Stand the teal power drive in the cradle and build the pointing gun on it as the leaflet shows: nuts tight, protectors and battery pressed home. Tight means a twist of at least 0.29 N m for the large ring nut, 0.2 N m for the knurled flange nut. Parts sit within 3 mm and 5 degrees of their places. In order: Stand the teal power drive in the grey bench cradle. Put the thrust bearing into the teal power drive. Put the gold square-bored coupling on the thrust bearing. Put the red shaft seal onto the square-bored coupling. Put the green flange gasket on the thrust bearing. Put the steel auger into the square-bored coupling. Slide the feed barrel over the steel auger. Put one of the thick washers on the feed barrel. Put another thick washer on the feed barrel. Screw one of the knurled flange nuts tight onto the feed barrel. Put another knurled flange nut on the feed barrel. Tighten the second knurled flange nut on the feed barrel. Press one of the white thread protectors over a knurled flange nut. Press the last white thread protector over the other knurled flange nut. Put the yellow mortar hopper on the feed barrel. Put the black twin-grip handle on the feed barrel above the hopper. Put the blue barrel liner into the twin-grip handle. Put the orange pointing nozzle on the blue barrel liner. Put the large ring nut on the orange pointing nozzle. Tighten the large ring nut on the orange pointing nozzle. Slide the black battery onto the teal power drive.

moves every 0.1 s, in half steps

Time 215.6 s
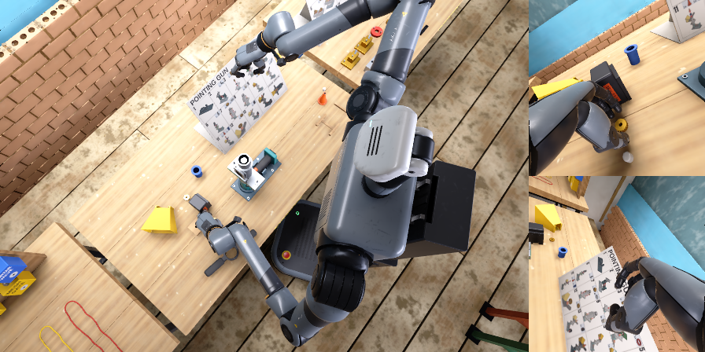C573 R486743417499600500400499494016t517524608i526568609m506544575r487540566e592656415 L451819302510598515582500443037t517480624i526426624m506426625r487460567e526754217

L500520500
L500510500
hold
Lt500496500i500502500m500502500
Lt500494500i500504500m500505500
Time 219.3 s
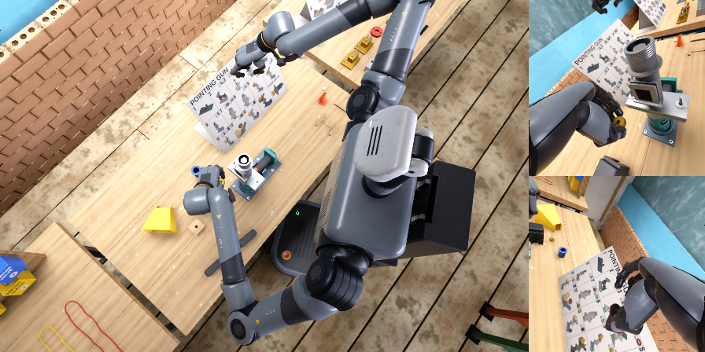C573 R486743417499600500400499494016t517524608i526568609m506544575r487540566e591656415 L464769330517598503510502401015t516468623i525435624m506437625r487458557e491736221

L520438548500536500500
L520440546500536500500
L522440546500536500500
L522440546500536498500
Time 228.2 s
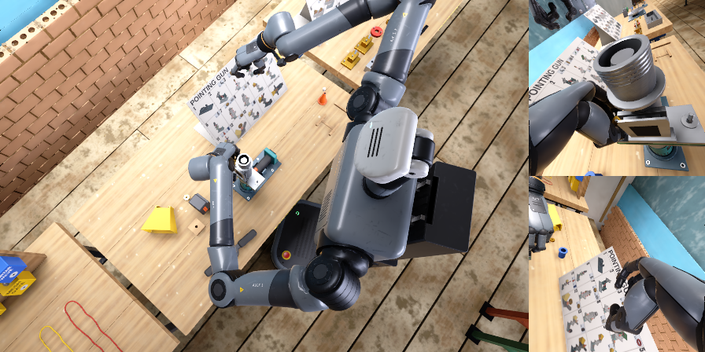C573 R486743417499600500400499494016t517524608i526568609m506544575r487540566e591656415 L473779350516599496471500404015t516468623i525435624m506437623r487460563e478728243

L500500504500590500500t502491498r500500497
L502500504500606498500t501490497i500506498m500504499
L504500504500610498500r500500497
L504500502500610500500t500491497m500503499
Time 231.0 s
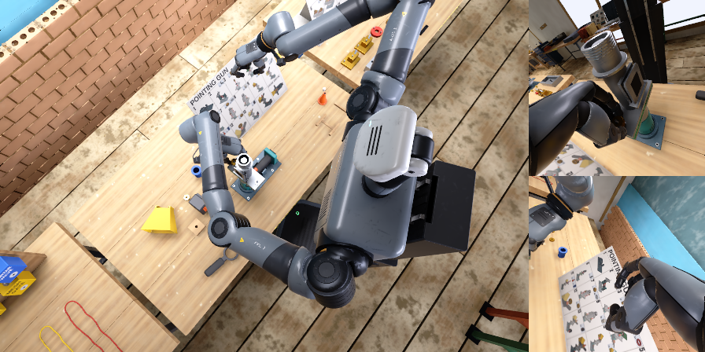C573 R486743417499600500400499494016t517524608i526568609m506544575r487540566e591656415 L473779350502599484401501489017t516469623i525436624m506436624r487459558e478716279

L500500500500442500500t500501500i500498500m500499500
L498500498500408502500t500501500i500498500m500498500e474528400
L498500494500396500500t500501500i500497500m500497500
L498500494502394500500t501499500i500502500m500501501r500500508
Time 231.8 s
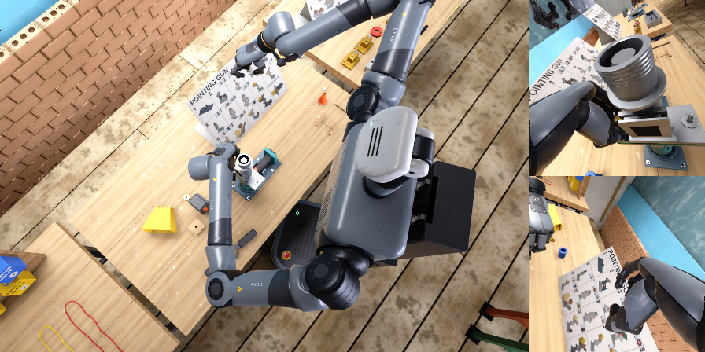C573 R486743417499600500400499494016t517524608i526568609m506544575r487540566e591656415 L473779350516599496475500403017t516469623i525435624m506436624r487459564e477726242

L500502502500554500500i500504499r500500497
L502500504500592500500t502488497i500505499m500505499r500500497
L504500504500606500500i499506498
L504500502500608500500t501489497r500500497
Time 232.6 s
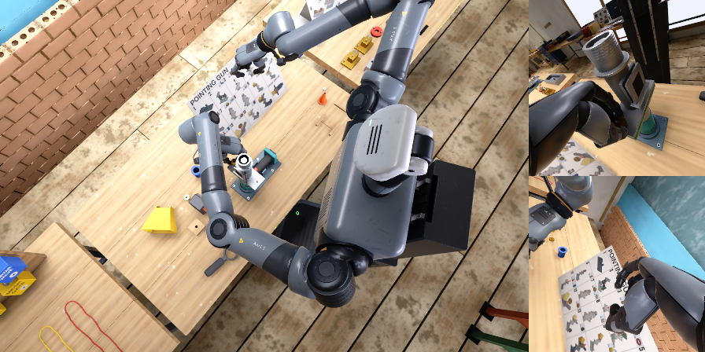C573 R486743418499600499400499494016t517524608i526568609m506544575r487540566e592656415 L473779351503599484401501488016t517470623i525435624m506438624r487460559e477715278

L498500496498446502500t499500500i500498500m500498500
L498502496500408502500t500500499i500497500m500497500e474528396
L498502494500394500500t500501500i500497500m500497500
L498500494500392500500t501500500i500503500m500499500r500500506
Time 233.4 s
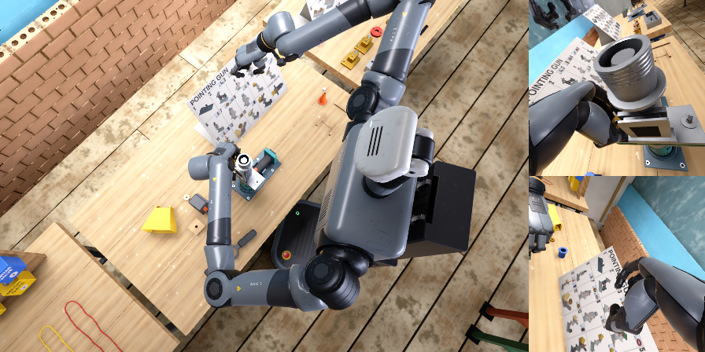C573 R486743417499600500400499494016t517524608i526568609m506544575r487540566e591656415 L473779350517599496475500403021t517471624i525433624m506434624r487460567e476725242

L498502502500554500500t501489497i499506499m500505499r500500497
L500502504500592500500t501488496i499507498m500506498
L500500504500606500500m500507498r500500497
L502498504500608500500i500505499m500506498r500500497
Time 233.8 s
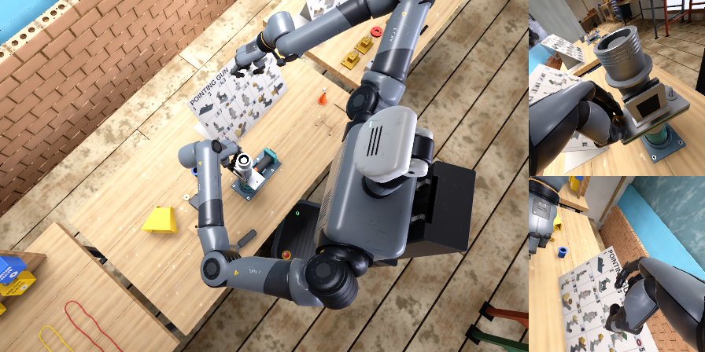C573 R486743417499600500400499494016t517524608i526568609m506544575r487540566e591656415 L473780350511599488426501432015t518468623i525436624m506436624r487460563e474720258

L502498504500606500500r500500497
L502498502498592500500t500493498i500503499m500503499r500500499
L502498500498550500500t500498500i500501500m500501500r500500501
L502498500498500500500t500501500i500499500m500499500r500500502
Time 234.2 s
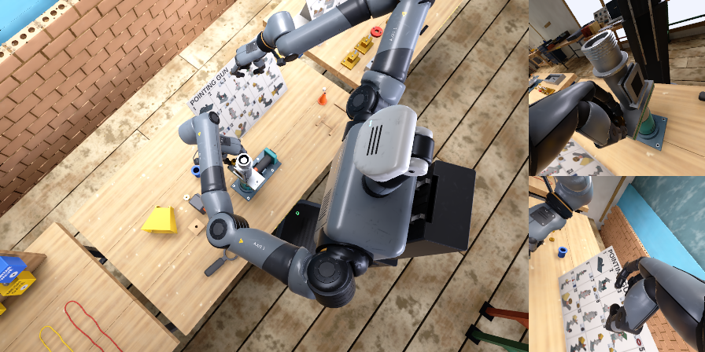C573 R486743417499600500400499494016t517524608i526568609m506544575r487540566e591656415 L473780350503599484401501488016t518469623i525436624m506436624r487460561e477715278

L500498500500446502500i500498500m500498500
L498500498500408502500t500501500i500497500m500497500e474526398
L498500496500396500500i500497500m500497500
L498502496500394500500t499501500i500502500m500502500r500500504
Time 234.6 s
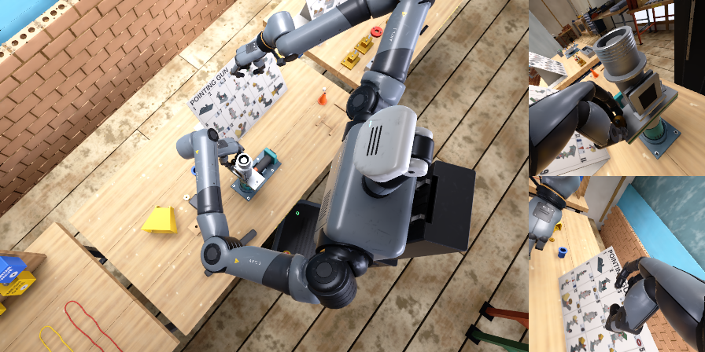C573 R486743417499600500400499494016t517524608i526568609m506544575r487540566e591656415 L473779350511599487423500436021t518471623i525433624m506433624r487460563e474720260

L500502496500392500500t499496499i500501500m500502500r500500503
L502500498502406500500t500491498i500503500m500504499r500499500
L502498498502450500500t501487497i500504499m500504498r500500497
L502500500502500500500r500500497
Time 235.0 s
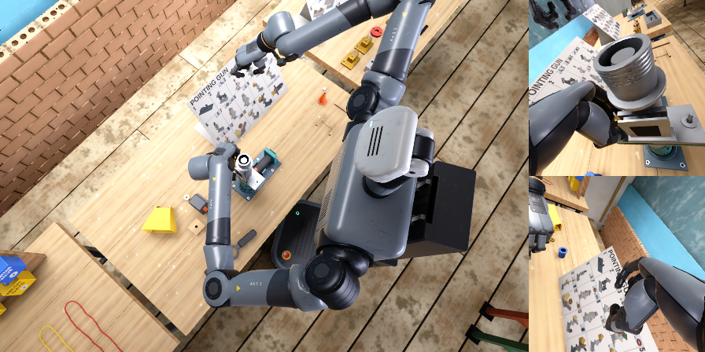C573 R486743417499600500400499494016t517524608i526568609m506544575r487540566e591656415 L473779350517598496475500403016t516468623i525435624m506436624r487459564e475724242

L500502504500554500500i500506499m500504499r500500497
L500500504500592500500t502492498i500505499r500500497
L502500504500606500500t501491497m500504499
L504500504500608500500i500505498r500500497
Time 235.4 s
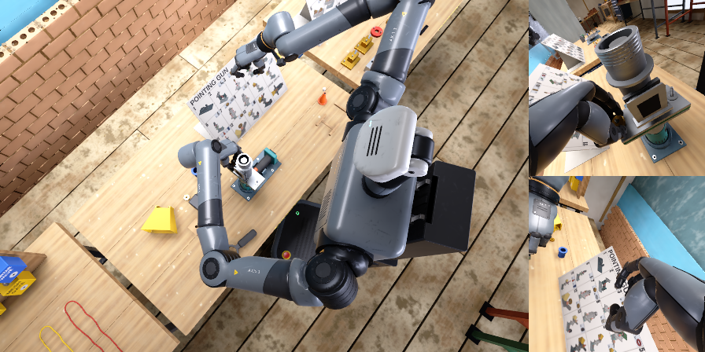C573 R486743417499600500400499494016t517524608i526568609m506544575r487540566e591656415 L473779350511599488427500432015t518468623i525435624m506437623r487459560e473720258

L504500502500608500500t500490497
L504498500498594500500t500493498i500503499m500502499
L504498500498550500500t500498500i500501500m500501500r500500501
L502498498498500500500t500501500i500499500m500499500r500500502
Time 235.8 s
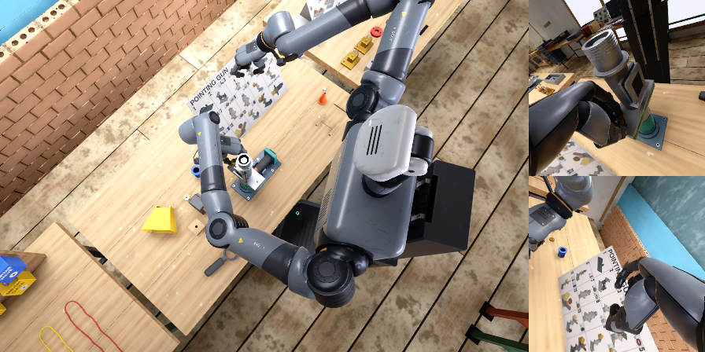C573 R486743417499600499400499494016t517524608i526568609m506544575r487540566e591656415 L473780350503599484401501487016t518469623i525436624m506437623r487459558e477715278

L500500496500446500500t500501500i500498500m500498500e478512446
L498502496500410500500t500501499i500497500m500497500
L498500496500396500500t500501499i500497500m500497500
L500500496500392500500t500501501i500502501m500501502r500501507
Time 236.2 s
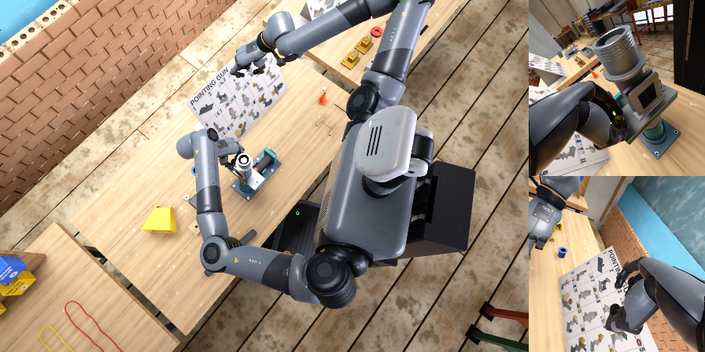C573 R486743417499600499400499494016t517524608i526568609m506544575r487540566e591656415 L473780350511599487423500436021t517472623i525433624m506435623r487459560e473719260

L500500496500390500500t500502501
L500500496500406500500m500502501r500500505
L502500498502450500500t500495499i500501499m500502499r500499501
L500502500502500500500t500490498i500503499m500503498r500499498
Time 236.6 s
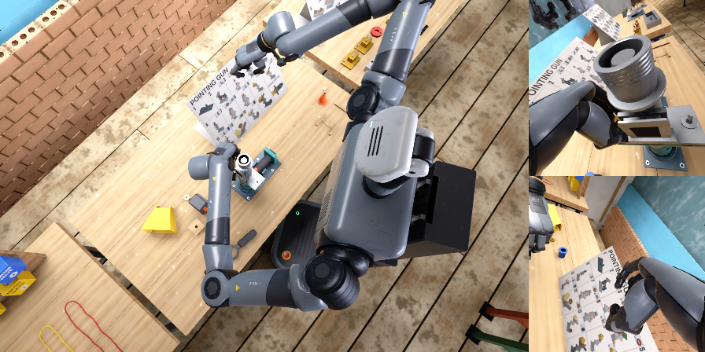C573 R486743417499600500400499494016t517524608i526568609m506544575r487540566e591656415 L473779350517599496475500403020t517472624i525435625m506436625r487460567e475723242

L498502502500554500500t501486496i500505498m500506497r500500497
L498500502500592500500t501489497m500505498r500500497
L500500504500606500500t500489497i500506498m500506498r500500497
L502498504500608500500r500500497
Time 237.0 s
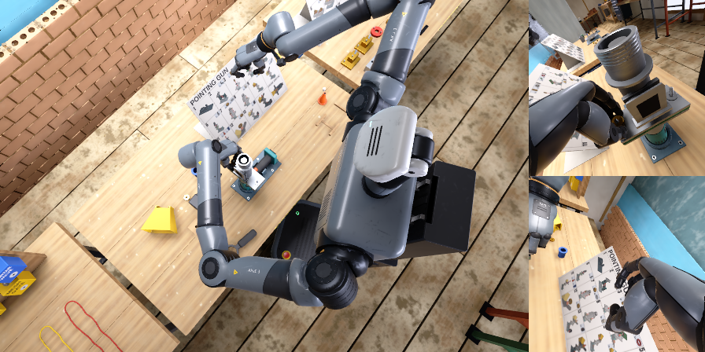C573 R486743417499600500400499494016t517524608i526568609m506544575r487540566e591656415 L473780350511599488427500432016t518469623i525436624m506437624r487459563e473719258

L502498502500608500500r500500497
L502498500498594500500t500493498i500504499m500503499r500500499
L502498500498550500500t500498500i500501500m500501500r500500501
L502498500498500500500t500501500i500499500m500499500r500500502
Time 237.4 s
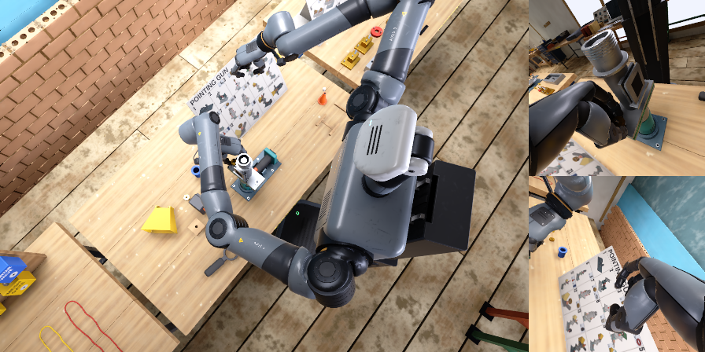C573 R486743417499600499400499494016t517524608i526568609m506544575r487540566e591656415 L473780350503599484401501487017t518470623i525436624m506437624r487459561e477714278

L500500498500446500500t500501500i500498500m500498500e480510444
L498500496500408502500t500501500i500497500m500497500
L498500494500396500500t500501499m500497500
L498500496500394500500t499498500i500502500m500501500r500500504
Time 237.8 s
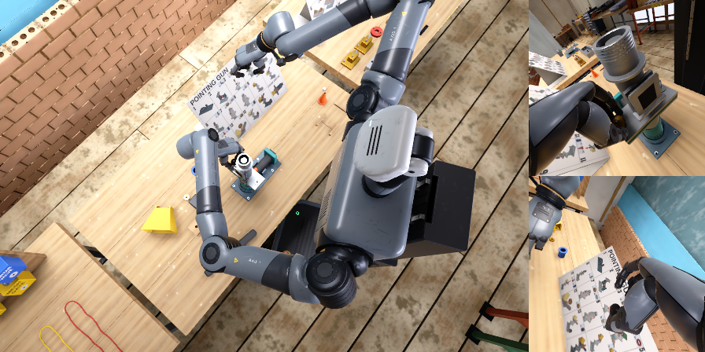C573 R486743417499600500400499494016t517524608i526568609m506544575r487540566e591656415 L473780350511599487423500436022t518472623i525433624m506434624r487459563e473718260

L500502498500394500500t499496499i500501500
L502502498502406500500t499499501e504512408
L502500498504448500500t500499500m500499500
L502500500502498500500t501494499i500502500m500502499r500500499
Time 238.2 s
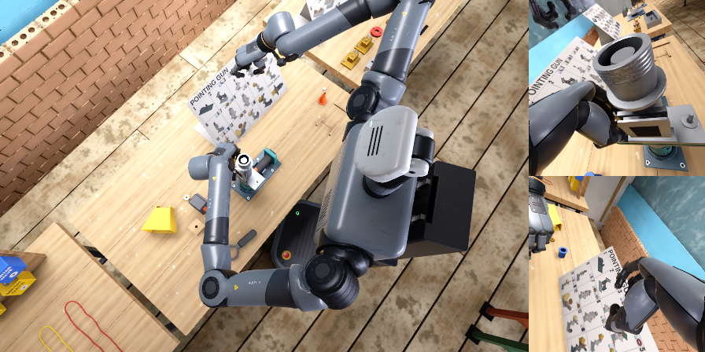C573 R486743417499600499400499494016t517524608i526568609m506544575r487540566e591656415 L473779350517599496475500403020t517471624i525434624m506435624r487459566e473721242

L500502502500550500500t501489497i500504499m500505498r500500497
L500500504500588500500t501493498i500502500m500504499
L500498504500604500500i500502499r500500497
L502498504500608500500t500493498i500503499m500504499r500500497
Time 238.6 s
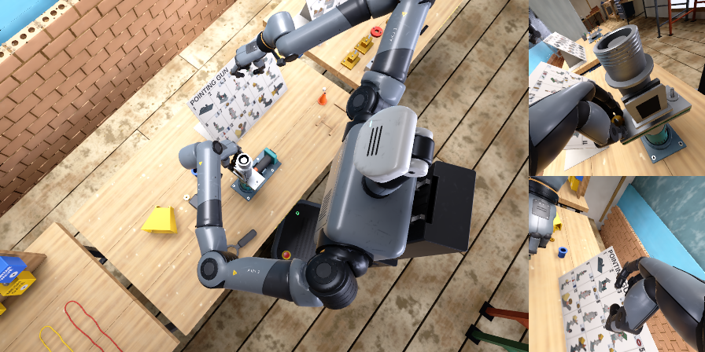C573 R486743417499600500400499494016t517524608i526568609m506544575r487540566e591656415 L473780350512599488428500430016t518468623i525435624m506436624r487459563e472718257

L502498502500608500500t499492497
L504496502498598500500t499491497m500504498r500500497
L504496502498560500500t499490497i500504499m500506498
L502498500498522500500r500499497
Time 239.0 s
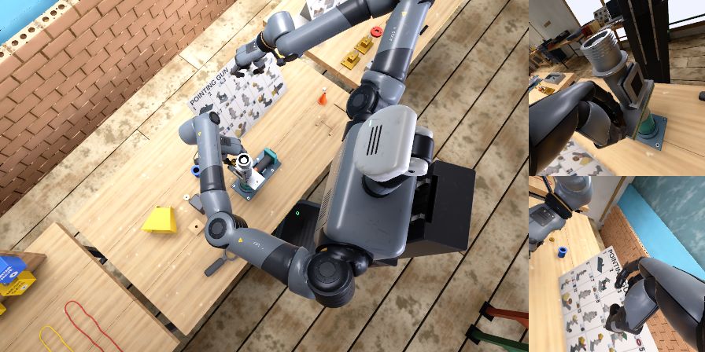C573 R486743417499600500400499494016t517524608i526568609m506544575r487540566e591656415 L473780350503599484401501488016t517469623i525436624m506436624r487459560e477713278

hold
Lr500499498
Lt500492498i500502500m500503499
L500498500500496500500t500498500i500501500m500501500r500500501
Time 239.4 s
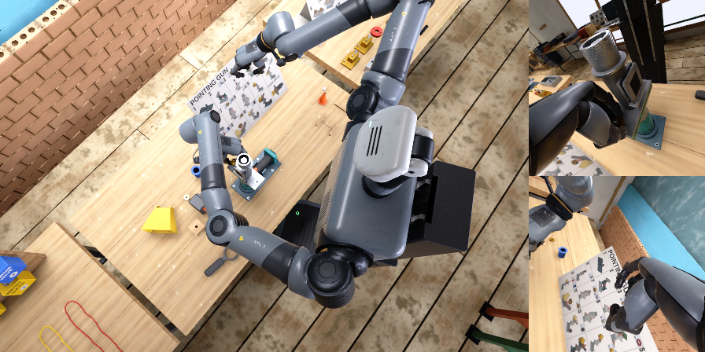C573 R486743417499600500400499494016t517524608i526568609m506544575r487540566e591656415 L473780350502599484401501490016t517469623i525437624m506436624r487458557e477713279

L500498500500484500500t500501500i500499500m500499500
L498498500500448502500t500501500i500498500m500499500
L498498498500412502500t500502500i500497500m500498500e470520400
L498500496502396500500m500498500
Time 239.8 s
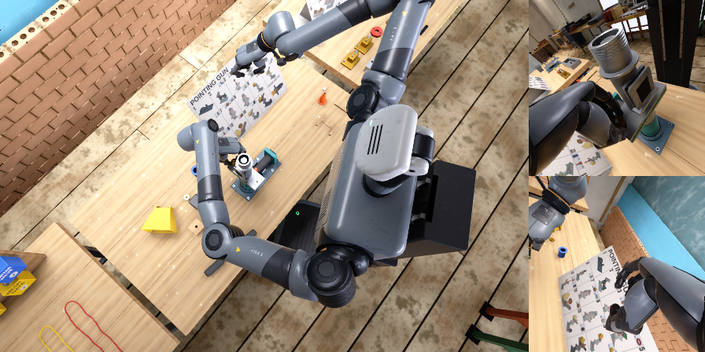C573 R486743417499600499400499494016t517524608i526568609m506544575r487540566e591656415 L473779350507599485411499455020t517471623i525434624m506435624r487458559e474716268

L498500496502392498500i500498500m500499500r500501508
L498500496502394500500t500495499i500501500m500503499r500501507
L500500498502404500500t500499500i500500501m500502500r500501506e502508406
L504500500502444498500i500498500m500499500
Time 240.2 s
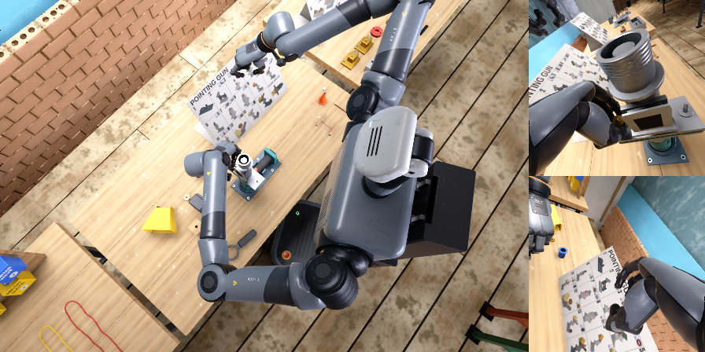C573 R486743417499600500400499494016t517524608i526568609m506544575r487540566e591656415 L473779350516599494468500405019t517470623i525433624m506436624r487460566e473719244

L502500500502492500500t501497500i500501500m500501500r500501500
L500502502500544500500t501490498i500504499m500504499r500500497
L498502502500586500500
L502500504500604500500t500493498r500500497
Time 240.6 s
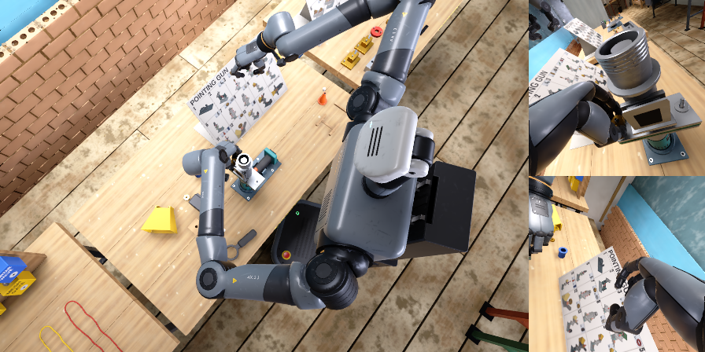C573 R486743417499600500400499494016t517524608i526568609m506544575r487540566e591656415 L473780350514599491445500416016t518467623i525434624m506436624r487460564e472718251

L504498504500608500500t500493498m500504499r500500497
L504498502500610500500t500492497i500504499m500505498
L504498502498602500500t500493498i500503499m500503499
L504498500498560500500t500498500i500501500m500501500r500500501
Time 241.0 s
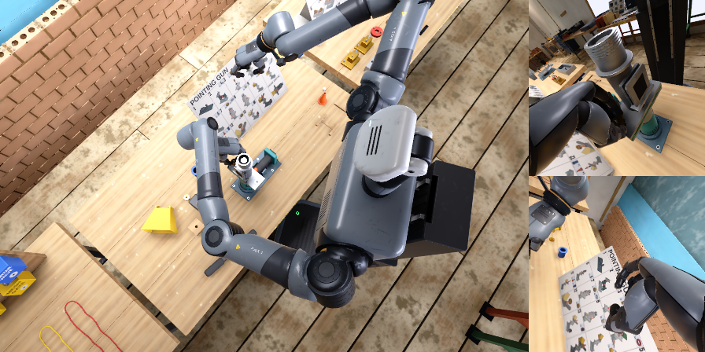C573 R486743417499600500400499494016t517524608i526568609m506544575r487540566e591656415 L473780350504599485402501480015t517468623i525435624m506436624r487460561e476713276

L502498498498510500500t500501500i500499500m500499500
L500498498500456500500i500498500m500498500
L500500496500416500500t500501500i500497500m500497500r500500501e470518406
L498500496500398500500t500501499i500496500m500497500
